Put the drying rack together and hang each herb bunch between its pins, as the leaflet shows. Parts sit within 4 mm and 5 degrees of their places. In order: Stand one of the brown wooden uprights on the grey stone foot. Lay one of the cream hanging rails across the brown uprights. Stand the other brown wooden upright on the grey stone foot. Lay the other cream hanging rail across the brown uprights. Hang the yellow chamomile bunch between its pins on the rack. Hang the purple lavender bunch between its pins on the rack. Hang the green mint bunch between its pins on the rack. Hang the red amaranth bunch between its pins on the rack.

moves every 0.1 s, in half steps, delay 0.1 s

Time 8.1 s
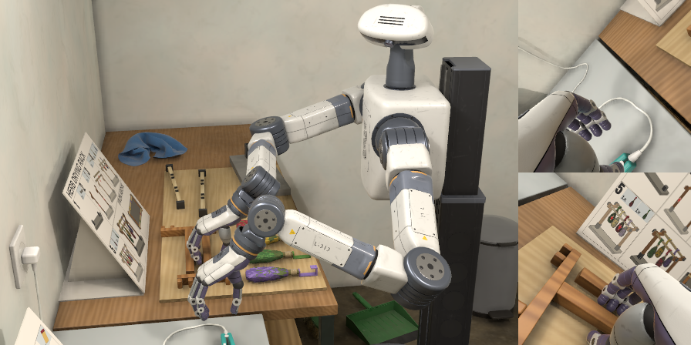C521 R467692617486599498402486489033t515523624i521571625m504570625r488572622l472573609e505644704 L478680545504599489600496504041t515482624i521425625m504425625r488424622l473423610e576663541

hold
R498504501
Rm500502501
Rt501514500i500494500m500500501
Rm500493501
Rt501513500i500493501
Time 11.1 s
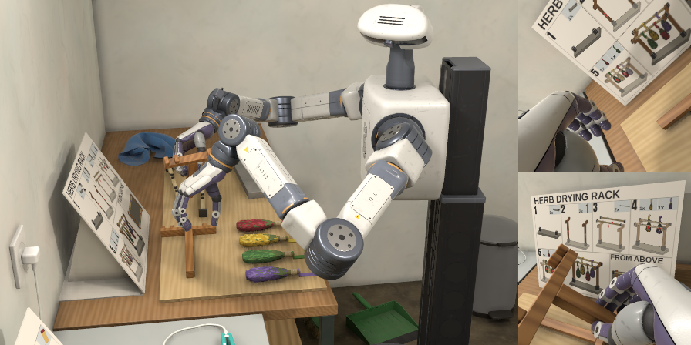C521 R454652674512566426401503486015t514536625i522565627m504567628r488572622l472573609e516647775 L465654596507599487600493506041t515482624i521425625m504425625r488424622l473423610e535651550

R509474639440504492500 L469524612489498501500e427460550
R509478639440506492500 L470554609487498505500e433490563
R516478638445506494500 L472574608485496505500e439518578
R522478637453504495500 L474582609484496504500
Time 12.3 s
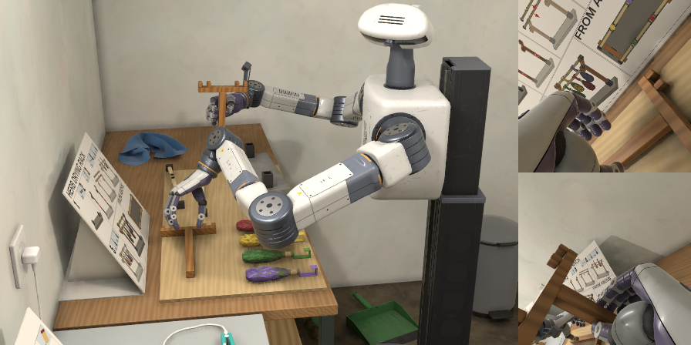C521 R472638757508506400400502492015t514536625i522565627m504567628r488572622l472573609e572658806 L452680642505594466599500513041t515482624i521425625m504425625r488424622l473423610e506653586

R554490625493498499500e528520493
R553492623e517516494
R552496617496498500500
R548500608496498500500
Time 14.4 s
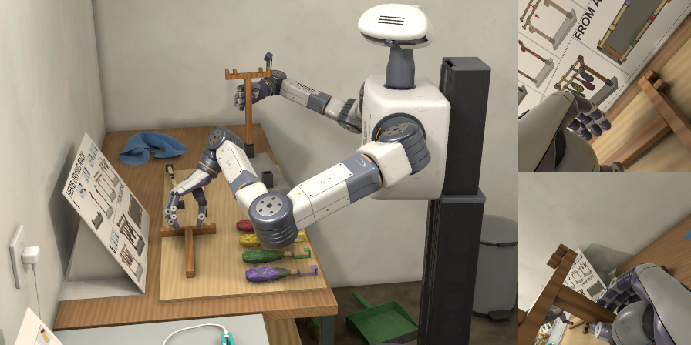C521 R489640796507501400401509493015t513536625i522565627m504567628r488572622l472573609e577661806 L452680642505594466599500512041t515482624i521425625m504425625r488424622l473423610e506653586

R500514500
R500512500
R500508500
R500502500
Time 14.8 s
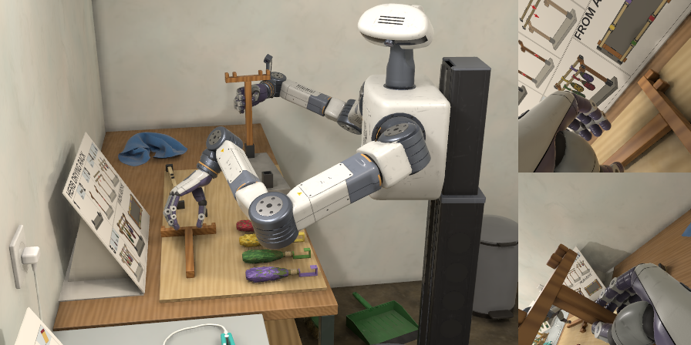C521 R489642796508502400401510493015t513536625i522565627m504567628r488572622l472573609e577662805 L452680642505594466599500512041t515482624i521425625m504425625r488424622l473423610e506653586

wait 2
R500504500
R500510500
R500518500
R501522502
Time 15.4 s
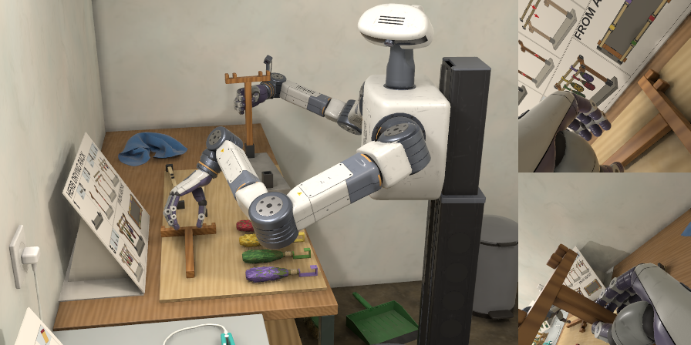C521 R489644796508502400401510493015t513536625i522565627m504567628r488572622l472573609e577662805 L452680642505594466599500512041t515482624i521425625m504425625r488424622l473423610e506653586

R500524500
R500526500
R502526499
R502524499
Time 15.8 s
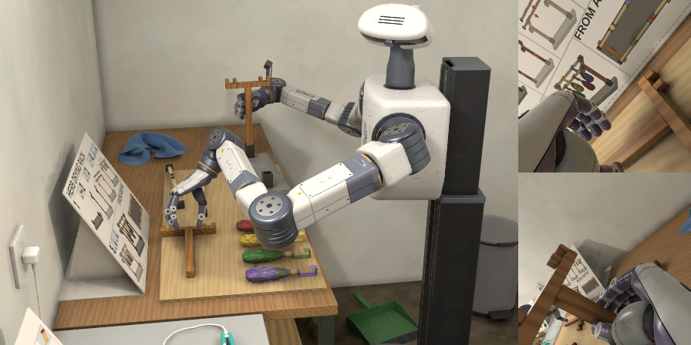C521 R489648796508502400401510493015t513536625i522565627m504567628r488572622l472573609e577664804 L452680642505594466599500512041t515482624i521425625m504425625r488424622l473423610e506653586

R502520499
R499514498
hold
hold
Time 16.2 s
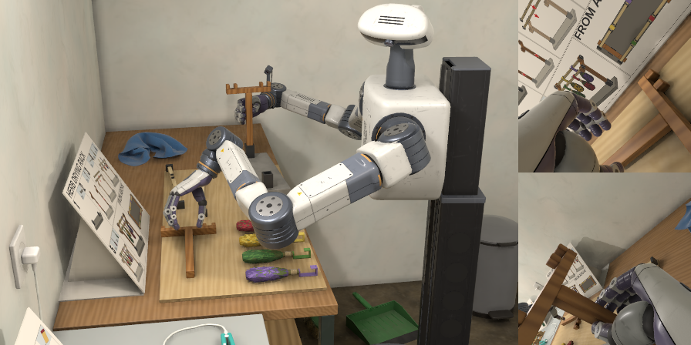C521 R489652796507502400401510493015t514536625i522565627m504567628r488572622l472573609e577666803 L452680642505594466599500512041t515482624i521425625m504425625r488424622l473423610e506653586

hold
R500504500t499501499i500495499m500497499
Rt499500500i499500500m500499500 L500500500
Rt500498500i500502500m500502500r500502500l500502500
Rt500497500i500505500m500505500r500505500l500505500
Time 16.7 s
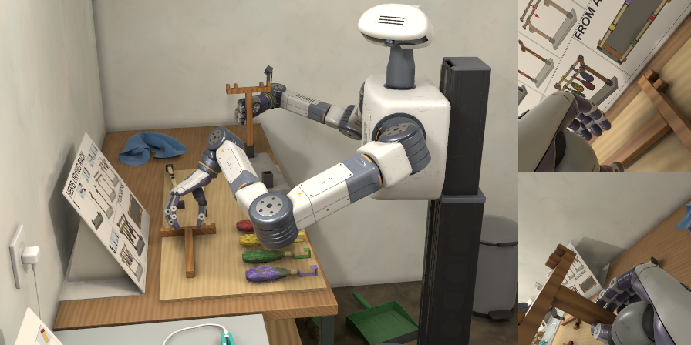C521 R489652796507502400401509493017t514534625i522565627m504567628r488572622l472573609e577666803 L452680642505594466599500512041t515482624i521425625m504425625r488424622l473423610e506653586

Rt501490499i500509499m500508498r500511500l500511500
Rt501486499i500510499m500508498r500511500l500512500
Rt501490499i499505499m500504498r500505500l500505500
Ri499500500m500500499r500497500l500498500
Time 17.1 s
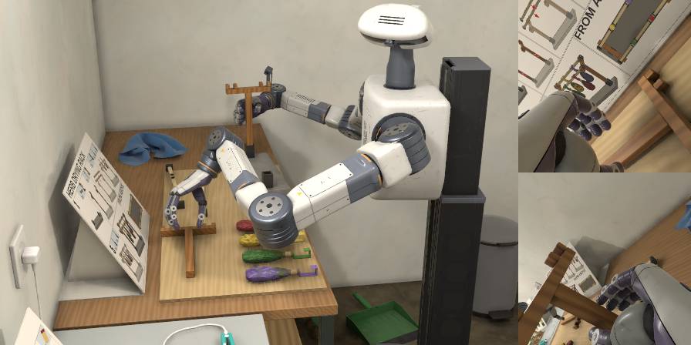C521 R489652796508502400401510493037t515523625i522575626m504575627r487583622l472586610e577666803 L452680642505594466599500512041t515482624i521425625m504425625r488424622l473423610e506653586

Ri499498500m500498499r500493500l500493500
Rr500492500
R499500503i500499499l500496500
R500498504l500496499
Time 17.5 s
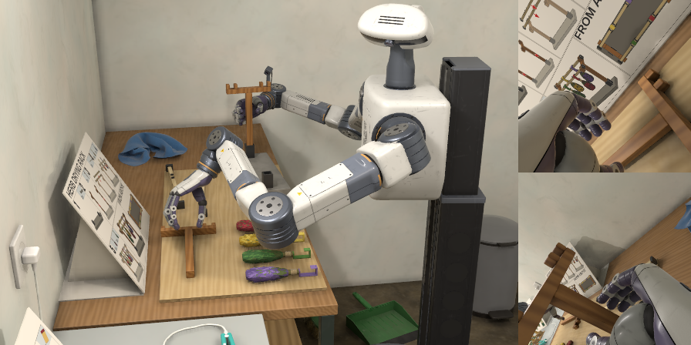C521 R489652796508502400401510493038t515520624i521574626m504574626r488577622l472580610e577666803 L452680642505594466599500512041t515482624i521425625m504425625r488424622l473423610e506653586

R499498512m500499500
R497498521
R490488530503500501500
R481470534511500504500
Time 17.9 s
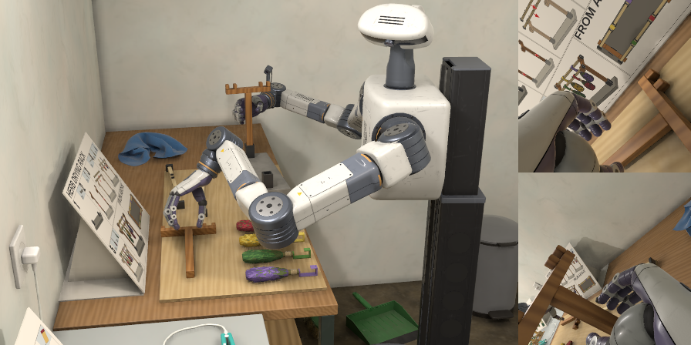C521 R489652798508502400401510493038t515520624i521573625m504573625r488574622l472576609e576665804 L452680642505594466599500512041t515482624i521425625m504425625r488424622l473423610e506653586

R467446528521500505500
R450424516528498506500
R443410502533498508500
R440402492537498511500
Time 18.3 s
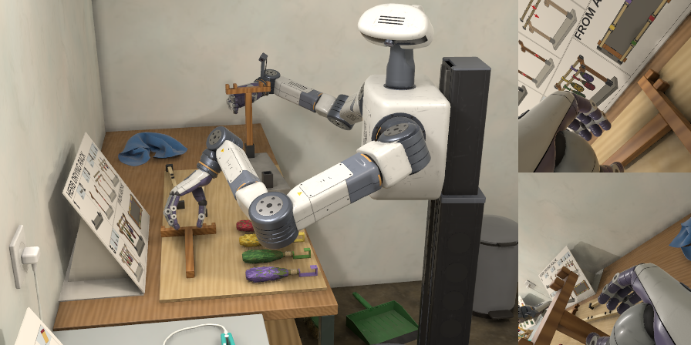C521 R483643804508513401401507493038t515520624i521573625m504573625r488574622l472576609e567656806 L452680642504594466599500512041t515482624i521425625m504425625r488424622l473423610e506653586

R444402483541500511500
R452408462545500509500
R464424433548500507500
R481452400555502506500e506474508
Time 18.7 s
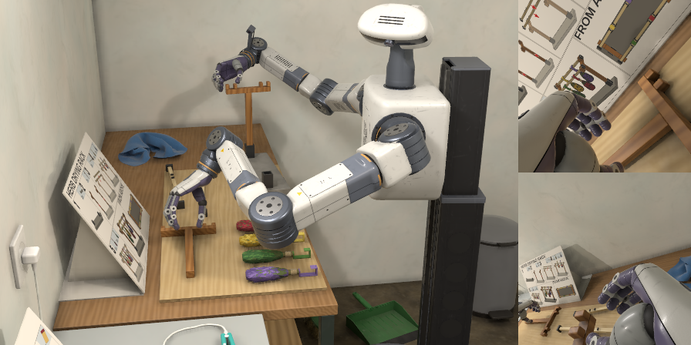C521 R472626800508540409400503493038t515520624i521573625m504573625r488574622l472576609e553643807 L452680642505594466599500512041t515482624i521425625m504425625r488424622l473423610e506653586

R497476378557504507500e530484514
R509492363559506506500
R514500359556506505500
R508514366554504504500
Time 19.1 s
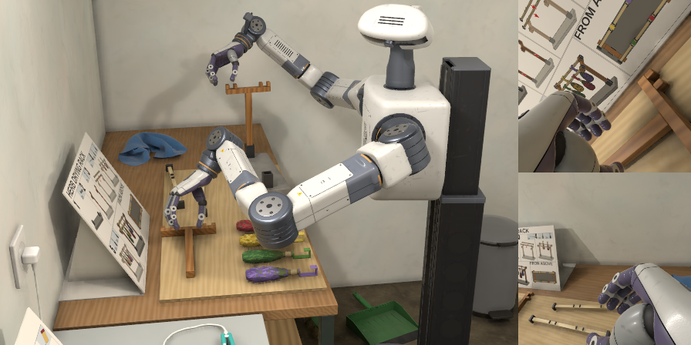C521 R470621776503576435400501496038t515520624i521573625m504573625r488574622l472576609e555638808 L452680642505594466599500512041t515482624i521425625m504425625r488424622l473423610e506653586

R500532379548502502500
R489560398541500502500
R483584412535498503500
R473600429528498502500
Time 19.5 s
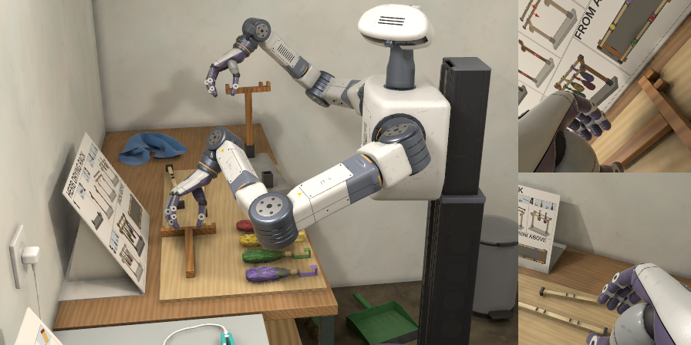C521 R470627756501591460400500498038t515520624i521573625m504573625r488574622l472576609e550638806 L452680642505594466599500512041t515482624i521425625m504425625r488424622l473423610e506653586

R466608437525496501500
R460610439523496502500
R460610438523496502500
R460614435525498501500
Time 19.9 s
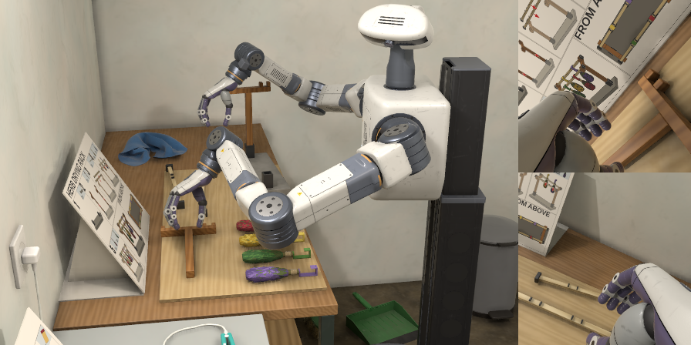C521 R463651741500598479400499495038t515520624i521573625m504573625r488574622l472576609e541647799 L452680642505594466599500512041t515482624i521425625m504425625r488424622l473423610e506653586

R462614434525498501500
R468606440521496501500
R473592451518496500500
R481564467514498502500
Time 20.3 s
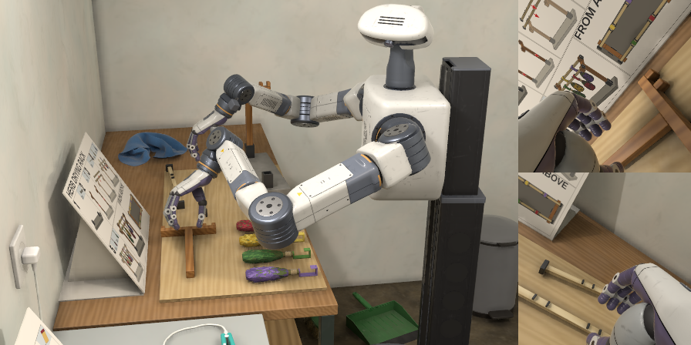C521 R456673730500600494400500493038t515520624i521573625m504573625r488574622l472576609e533655790 L452680642505594466599500512041t515482624i521425625m504425625r488424622l473423610e506653586

R489540479510500502500
R495518489
hold
R500500500
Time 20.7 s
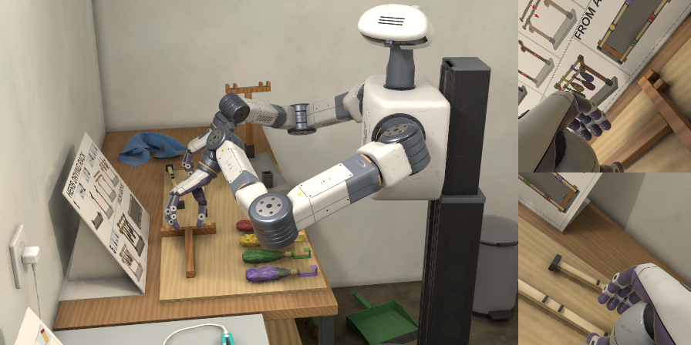C521 R454680726500600500400500493038t515520624i521573625m504573625r488574622l472576609e531658787 L452680642505594466599500512041t515482624i521425625m504425625r488424622l473423610e506653586

hold
hold
R500512500 L500512500
R500526500 L502524499
R500542500 L502540499501500502500
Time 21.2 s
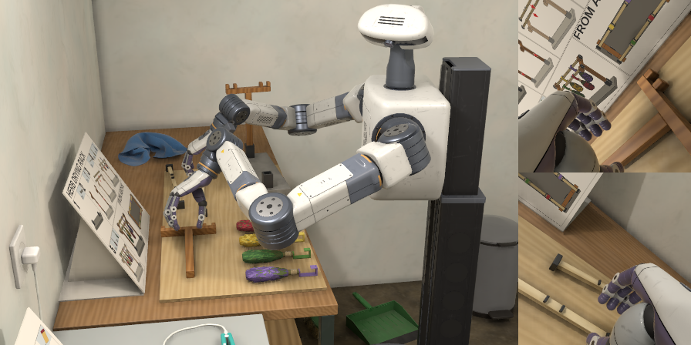C521 R454681726500600500400500493038t515520624i521573625m504573625r488574622l472576609e531658787 L452681642505594466599500512041t515482624i521425625m504425625r488424622l473423610e506653586

R500548500 L499546498e512516492
R500544500 L499546498e510512493
R501536502 L499538498
R501526502 L500526500
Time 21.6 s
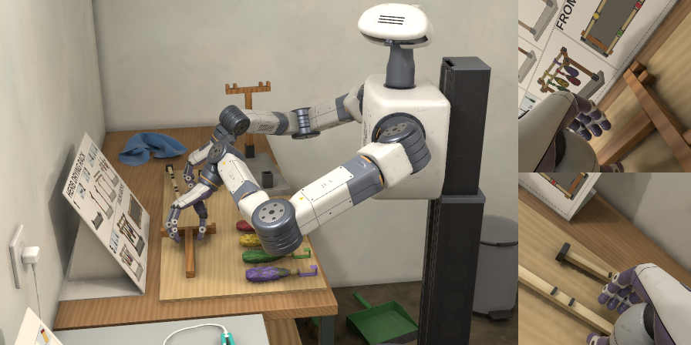C521 R454690726500600500400500493038t515520624i521573625m504573625r488574622l472576609e534661787 L452690642504594466599500512041t515482624i521425625m504425625r488424622l473423610e508656585

R501520502 L499516498
hold
hold
L500500500
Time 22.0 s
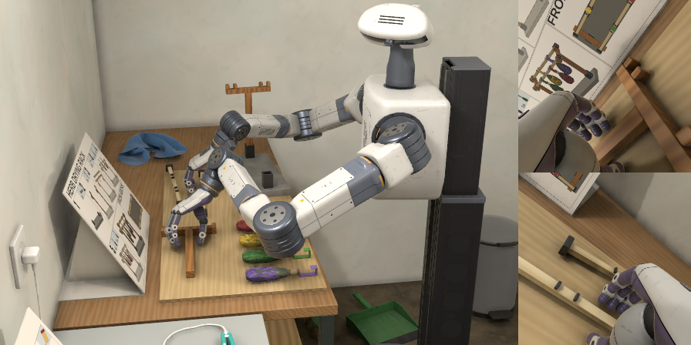C521 R454693726500600500400500493038t515520624i521573625m504573625r488574622l472576609e535663787 L452693642504594466599501512041t515482624i521425625m504425625r488424622l473423610e509658585

R500500500500498500500
hold
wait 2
Rt500504500i500496500m500495500r500494500l500494500
hold
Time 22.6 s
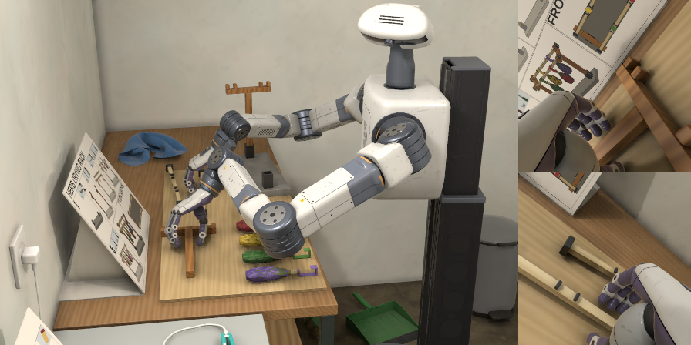C521 R454693726500600500400500492037t515520624i521573625m504573625r488574622l472576609e535662788 L452693642504594466599501512041t515482624i521425625m504425625r488424622l473423610e509658585

Rt500504500i500496500m500495500r500494500l500494500
Rt500504500i500496500m500495500r500494500l500495500
Rt500504500i500496500m500495500r500494500l500495500
Rt500504500i500496500m500494500r500494500l500495500
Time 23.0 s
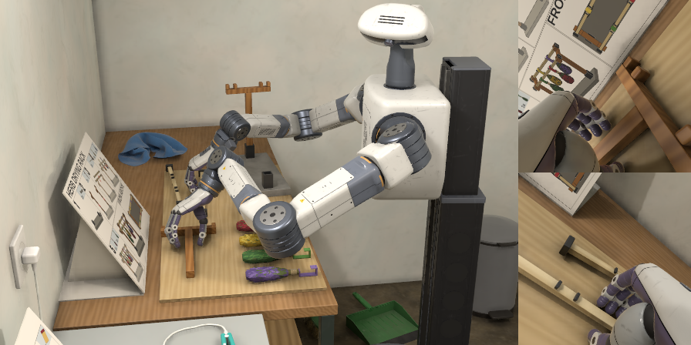C521 R454693726500600500400500492026t515525624i521567625m504566626r488566622l472568609e535662788 L452693642504594466599501512041t515482624i521425625m504425625r488424622l473423610e509658585

Rt500504500i500496500m500494500r500494500l500495500
Rt500504500i500496500m500494500r500494500l500496500
Rt500504500i500496500m500494500r500494500l500496500
Rt500504500i500496500m500494499r500494499l500496500
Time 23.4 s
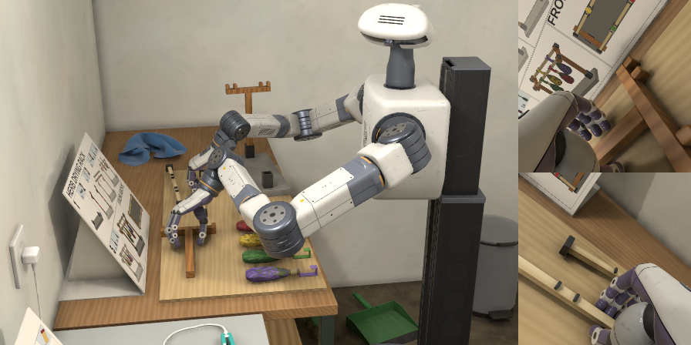C521 R454693726500600500400500492015t515530624i521562625m504559626r488558622l472562609e535662788 L452693642504594466599501512041t515482624i521425625m504425625r488424622l473423610e509658585

Rt500504500i500496500m500494499r500494499l501496500
Rt499500500i500496500m500499500r500499500l501496500
Ri500496500l500496500
Rt500500499i500495500l500496500
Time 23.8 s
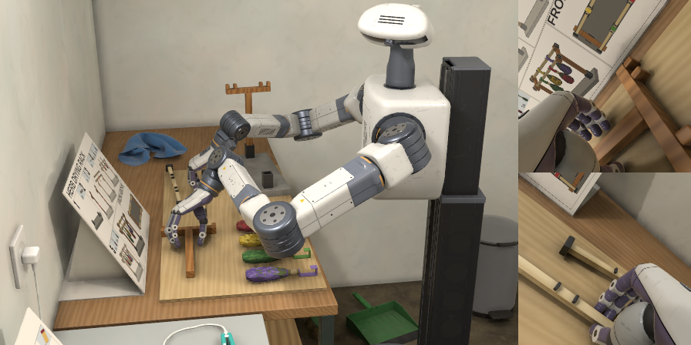C521 R454693726500600500400500492011t515531625i521558625m504555626r487554622l473557609e535662788 L452693642504594466599501512041t515482624i521425625m504425625r488424622l473423610e509658585

Ri500495500
Rt500503500i500498500m500499499r500499499l500497500
Rt501509499i500498499m500497499r500498499
Rt501515497i500496498m500496499 Lt501491500i500508500m500507500
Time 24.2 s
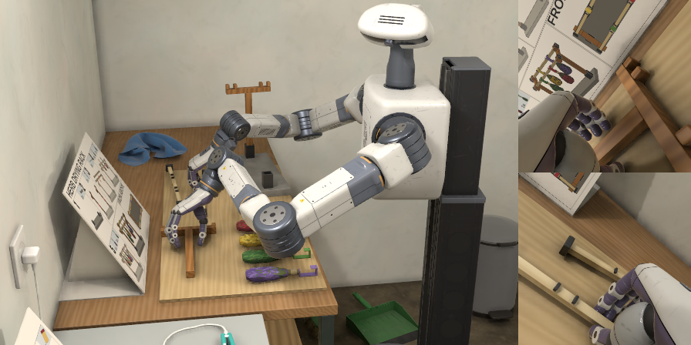C521 R454693726500600500400500492010t515530625i521555626m504555625r487554622l472553609e535662788 L452693642504594466599501512041t515482624i521425625m504425625r488424622l473423610e509658585

Rt501517495i500494497m500496498 Lt502483500i501506501m499507502
Ri499493497m500495498r501498499 Li501506501m499507502
Rt501516495i499491497m501493497l500498500 Li501506501m500508501
Lt500493499i502507500m501510498
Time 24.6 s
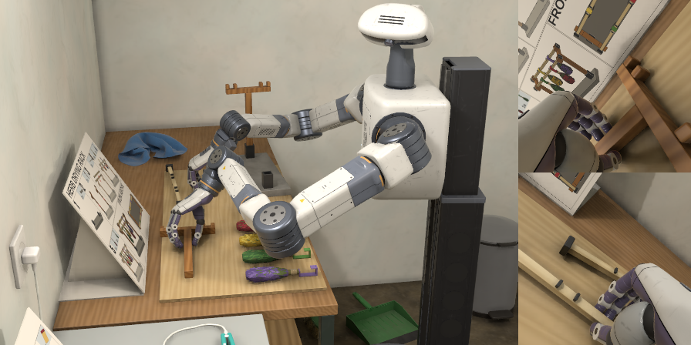C521 R454693726500600500400500492007t515533625i521556625m504555626r488554621l472552609e535662788 L452692642503594466599501512021t517467625i522430627m503432627r488424622l473423610e509657585

Lt500494499i502507500m501511497
Lt500491498i501508500m501512496
Lt499489496m501512495
Lt498489496
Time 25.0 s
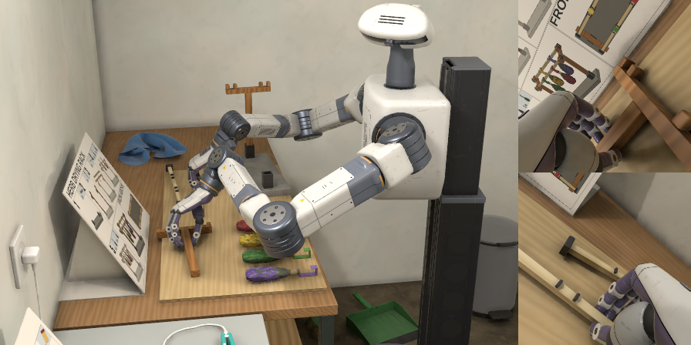C521 R454693726500600500400500492007t515533625i521555626m505554626r488554621l472550609e535662788 L452692642503594466599501513016t518466625i523434628m504437627r488424622l473423610e509657585

Lt497489496i500505499
Lt496487496i500504499m500511495
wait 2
R498492501 L503498501
R498482501 L504488503501502497500
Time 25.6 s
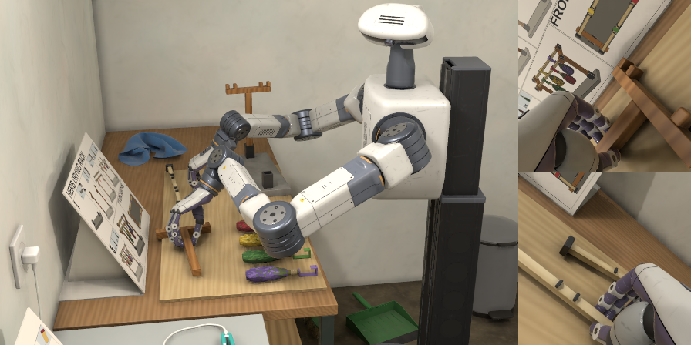C521 R454693726500600500400500492007t515533625i521555626m505554626r488554621l472550609e535662788 L452692642503594466599501513015t517466625i523434628m504437627r488424622l473423610e509657585

R503458505 L508466507506502499500t495498499
R510436511t500516495r499500500 L516444514513500500500t494496499i500505499
R517408521498498501500e498456523 L534426528525500501500t494494498
R522388527499496503500 L549418545535498503500t496487497i500504500
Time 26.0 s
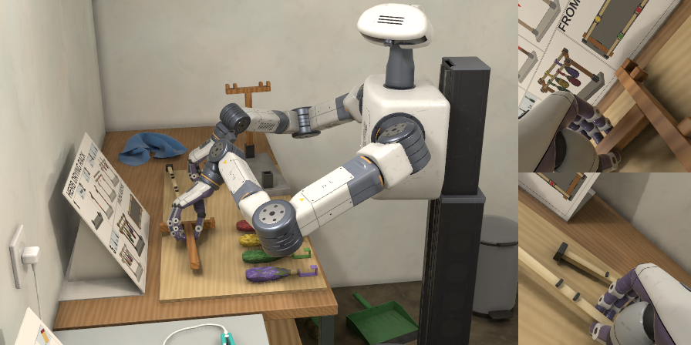C521 R455684727500600500400499492007t516533625i521555626m505554626r488553621l472550609e534658790 L454685644503596472599500512016t514470625i523438627m504440626r488424622l473423610e508656584

R526374534499496503500 L563414562544498503500t498481494i500504499e494482496
R529368535499496503500 L571416574550498502500t499479494i500505499e487456488
R532364537498494501500 L574418579553498502500e482432482
R534368537498494501500 L575426583554496504500e483442493
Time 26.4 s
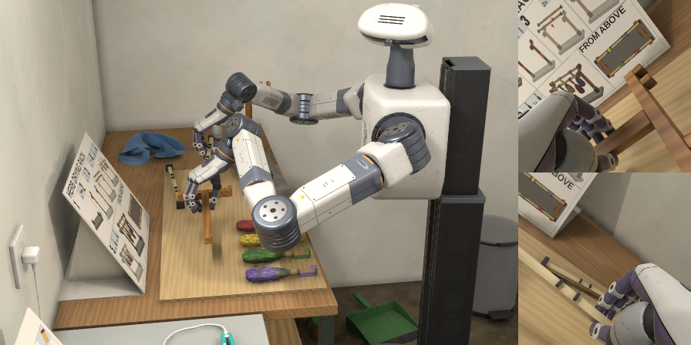C521 R460659734497600499401497489007t516533625i521555626m505554626r487554621l472550609e534646795 L466668658501600503599499513015t512468625i524438627m504438626r488424622l473423610e506648583

R531374538 L578428584552492505500t499495499e483452506
R525384537499496503500 L581430585552490505500t500492498i499506499e481470525
R518410531 L580430583550488506500t501488496e480468535
R513436521500496500500 L579434586550486506500t501487496i500505499e475458544
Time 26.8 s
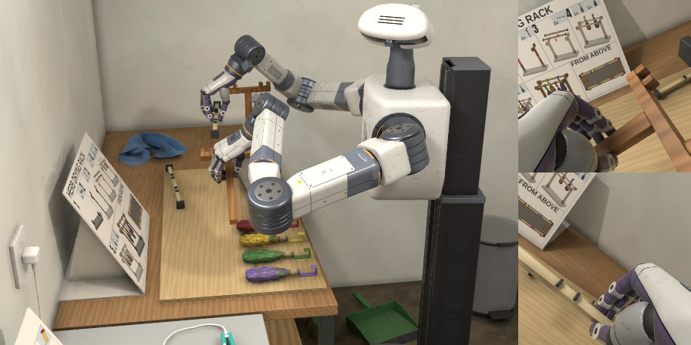C521 R465637740496600498401496486007t516533625i521555626m505554626r487554621l472550609e534638797 L479655673496594533599498517016t511470626i524440627m504439626r488424622l473423610e504642584

R505462511500498500500 L575436590551488508500t501485496i500506499e473456558
R500486504t499516495r501499500 L568446595551490508500t502482495e474484578
L555456604553494511500e482516588
L538468611556498512500e491534588
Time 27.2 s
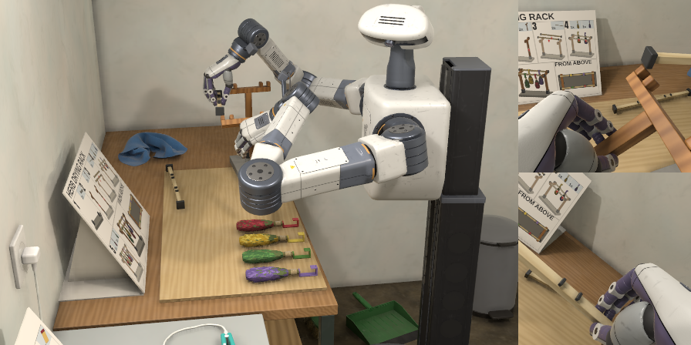C521 R467628743496600498401495485007t515533625i521555626m505554626r487554621l472550609e533635797 L494642692487577562597497524015t512470625i525440628m504439626r488424622l473423610e499636596

L531482614555502515500e499548581
L528492609552502514500e509566580
L523500589542502512500e515564566
L516508563531502509500e516552546
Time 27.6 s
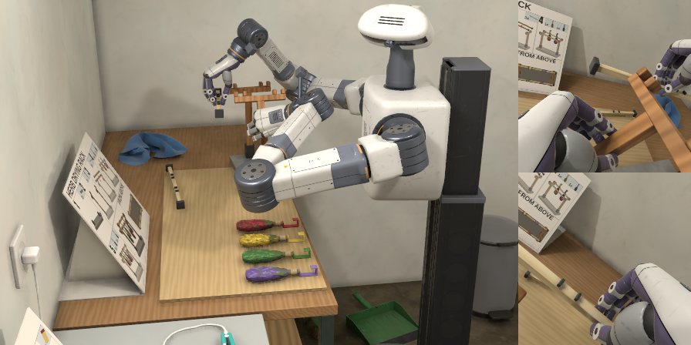C521 R466628743496600498401496485007t515533625i521555626m505554626r488554622l472550609e533634797 L501636715481549585597498523015t512469625i525440628m504439626r488424622l473423610e498644613

L509512536519500506500e509532522
L503512514
L499510503503500501500
L500504500
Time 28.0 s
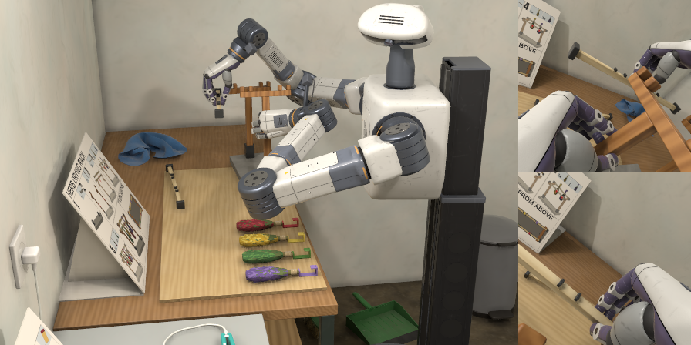C521 R466628743496600498401495485007t515533625i521555626m505554626r488554622l472550609e533634797 L503638724479534592597499523015t512469625i525440628m504439626r488424622l473423610e500652620

hold
hold
L500500500503500501500
L500502500504500500500
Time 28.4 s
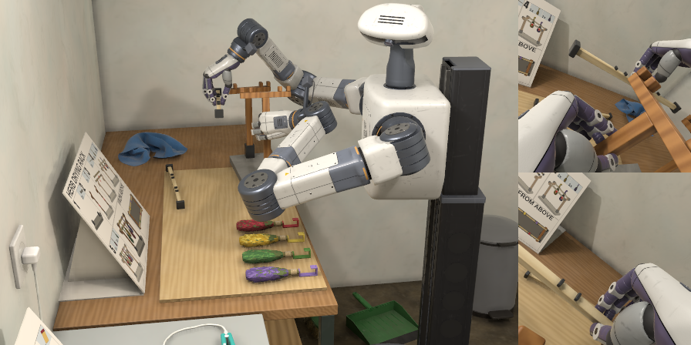C521 R466628743496600498401495485007t515533625i521555626m505554626r488554622l472550609e533634797 L503638724479534592597499523015t512469625i525440628m504439626r488424622l473423610e500652619

L500502500507498501500
L501502502510498502500
L503504501512496501500
L503504501512496501500
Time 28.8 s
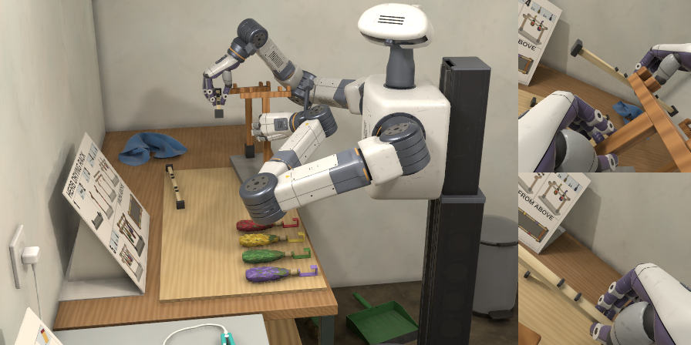C521 R466628743496600498401495485007t515533625i521555626m505554626r488554622l472550609e533634797 L503638724478529593597498523015t512469625i525440628m504439626r488424622l473423610e501654619

L503504501512498501500
L501504502512498501500
L501504502512498501500
L501502502512496501500e513530503
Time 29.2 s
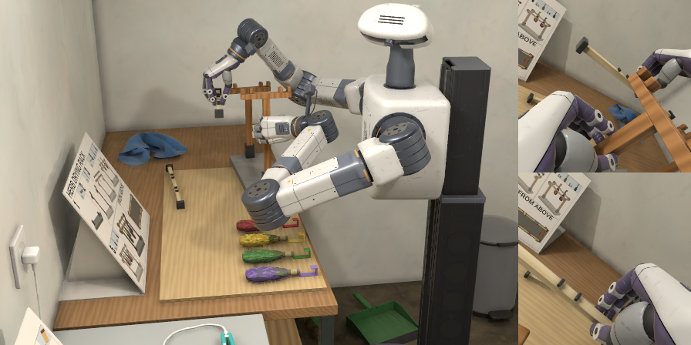C521 R466628743496600498401495485007t515533625i521555626m505554626r488554622l472550609e533634797 L503639725476521595597497525015t512469625i525440628m504439626r488424622l473423610e502658619

L500504500512496501500e519538502
L500504500512498501500e521540501
L500504500510498502500e520536499
L500504500e518532500
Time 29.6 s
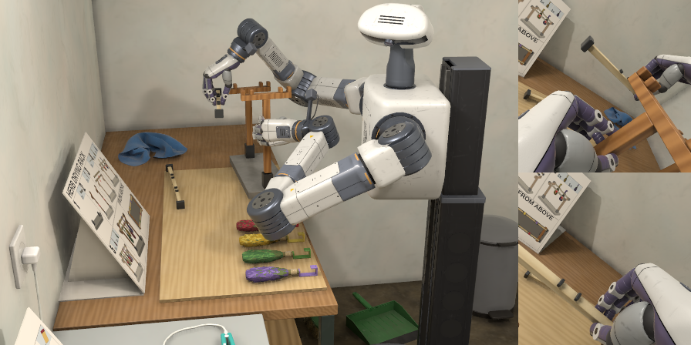C521 R467628743496600498401495485007t515533625i521555626m505554626r488554622l472550609e533634797 L503640725474513596596495527015t512469625i525440628m504439626r488424622l473423610e506666619

L500508500e518530500
L502512499502500499500e517528498
L502512499
L499510498
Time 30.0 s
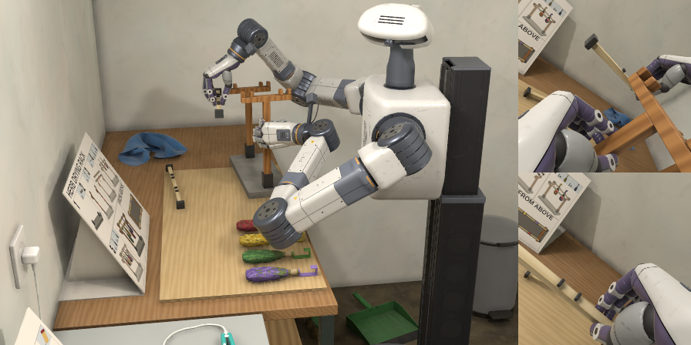C521 R467628744496600498401495485007t515533625i521555626m505554626r488554622l472550609e533634797 L503641725474512596596495527015t512469625i525440628m504439626r488424622l473423610e509670619

hold
L500502500
hold
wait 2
Le490486498
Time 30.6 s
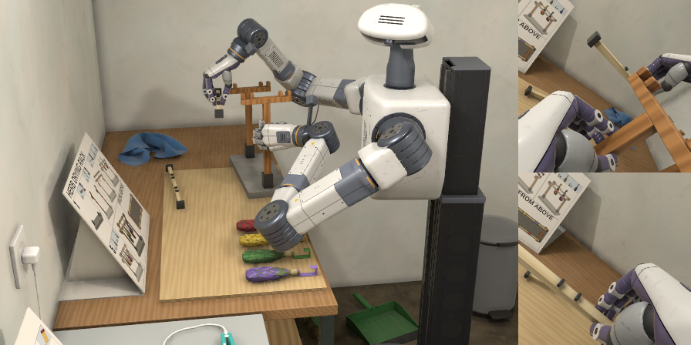C521 R467628743496600498401495485007t515533625i521555626m505554626r488554622l472550609e533634797 L503642725474512596596495527015t512469625i525440628m504439626r488424622l473423610e510672619

Le475460495
Le463438494
L500500500e462428495
Le465426497
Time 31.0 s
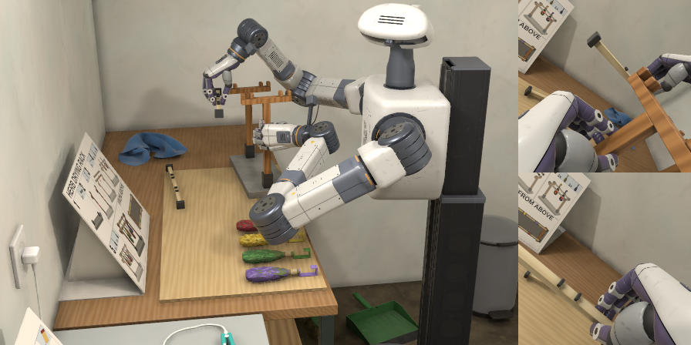C521 R466628743496600498401495485007t515533625i521555626m505554626r488554622l472550609e533634797 L503642725474511596596495527015t512469625i525440628m504439626r488424622l473423610e506665618

Le469426500
hold
hold
hold
